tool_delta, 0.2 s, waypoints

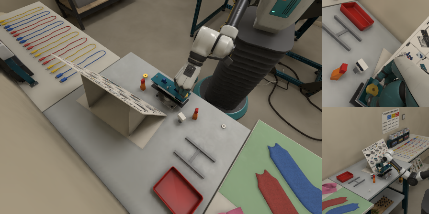R 116 520 365, 0 100 0, -57 0 -82, 9, tips 17 30 124, 15 64 125, 6 43 68, -9 40 60, -21 40 54. Base. Camera 630, 2 87 50, 100 -2 0

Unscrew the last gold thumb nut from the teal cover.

R500500499499501437491t500517494i502483494m500500497r500500499l500500499 B500500500
